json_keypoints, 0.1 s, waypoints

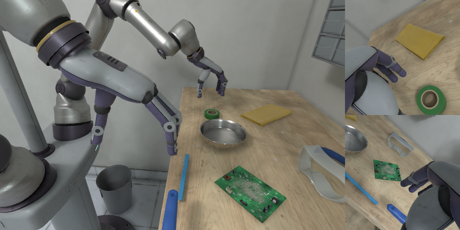R 386 -273 191, 0 0 -100, 100 2 0, 106, tips 16 -12 136, 28 115 137, 5 116 138, -18 116 134. L 601 167 98, -1 1 -100, -96 -30 1, 79, tips 17 -7 138, 27 -102 139, 6 -102 138, -17 -104 134. Camera 453 -533 372, 0 88 -47, 100 0 0
{"right": {"points": [386.2, -273.5, 310.7, 323.4, -274.6, 190.8, 449.0, -271.9, 190.7], "thumb": [16.4, -12.2, 135.7], "index": [28.4, 114.7, 137.3], "middle": [5.5, 115.8, 137.9], "ring": [-17.6, 115.8, 133.9]}, "left": {"points": [601.6, 165.9, 217.7, 553.6, 152.0, 97.9, 648.0, 181.2, 97.4], "thumb": [16.8, -6.6, 138.0], "index": [27.1, -102.0, 138.9], "middle": [5.5, -101.8, 137.9], "ring": [-16.6, -104.2, 133.8]}}

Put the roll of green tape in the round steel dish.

{"right": {"points": [381.4, -278.4, 308.1, 318.6, -279.7, 188.1, 444.1, -277.1, 188.1]}, "left": {"points": [614.8, 148.9, 204.7, 564.4, 131.7, 84.5, 665.5, 168.0, 84.9], "thumb": [16.8, 0.9, 136.4], "index": [27.3, -102.8, 137.6], "middle": [5.5, -103.6, 137.8], "ring": [-16.6, -103.9, 133.8]}}
